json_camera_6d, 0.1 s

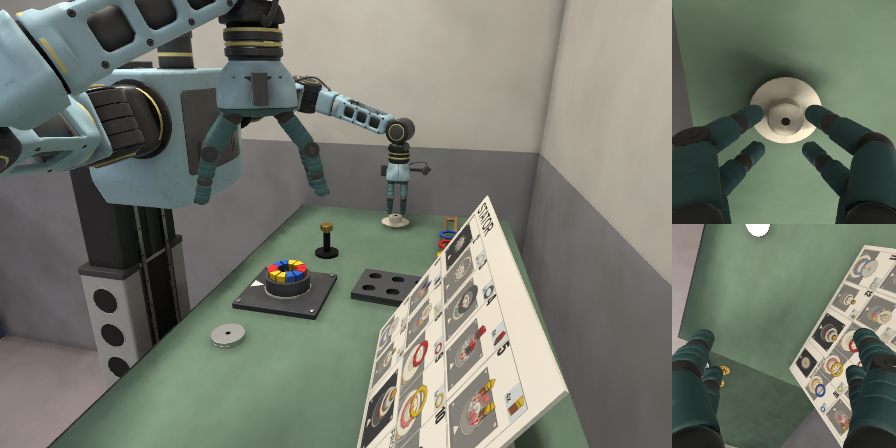R -85 -45 495, 0 94 35, 97 -8 23, 112, tips 19 -66 131, 19 66 131, -19 66 131, -19 -66 131. L 177 -51 1270, 0 94 35, -14 35 -93, 33, tips 19 25 130, 19 -25 131, -19 -25 131, -19 25 131. Base. Camera 451, 0 -94 -35
{"right": {"position": [-0.085, -0.045, 0.495], "rotation": [-0.246, -0.341, 0.907, 0.969, -0.083, 0.231], "gripper": 0.112, "thumb": [0.019, -0.066, 0.131], "index": [0.019, 0.066, 0.131], "middle": [-0.019, 0.066, 0.131], "ring": [-0.019, -0.066, 0.131]}, "left": {"position": [0.177, -0.051, 1.270], "rotation": [0.991, 0.051, -0.127, -0.137, 0.348, -0.927], "gripper": 0.033, "thumb": [0.019, 0.025, 0.130], "index": [0.019, -0.025, 0.131], "middle": [-0.019, -0.025, 0.131], "ring": [-0.019, 0.025, 0.131]}, "base": [0.000, 0.000, 0.000]}

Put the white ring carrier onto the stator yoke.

{"right": {"position": [-0.085, -0.047, 0.497], "rotation": [-0.246, -0.340, 0.908, 0.969, -0.083, 0.231], "gripper": 0.112, "thumb": [0.019, -0.066, 0.131], "index": [0.019, 0.066, 0.131], "middle": [-0.019, 0.066, 0.131], "ring": [-0.019, -0.066, 0.131]}, "left": {"position": [0.177, -0.051, 1.271], "rotation": [0.991, 0.052, -0.127, -0.137, 0.346, -0.928], "gripper": 0.033, "thumb": [0.019, 0.025, 0.130], "index": [0.019, -0.025, 0.131], "middle": [-0.019, -0.025, 0.130], "ring": [-0.019, 0.025, 0.131]}, "base": [0.000, 0.000, 0.001]}
